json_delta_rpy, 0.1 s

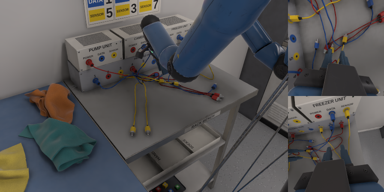R 543 -223 186, 53 0 -85, -1 -100 -1, 29. L 557 -15 85, -8 -30 -95, -97 23 1, 26. Base. Camera -162 613 629, 65 -48 -59, -58 -82 2

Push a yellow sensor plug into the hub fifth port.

{"left": {"position": {"x": 4.3, "y": 0.5, "z": -4.0}, "rotation": {"roll": 0.2, "pitch": -0.1, "yaw": -0.2}}}
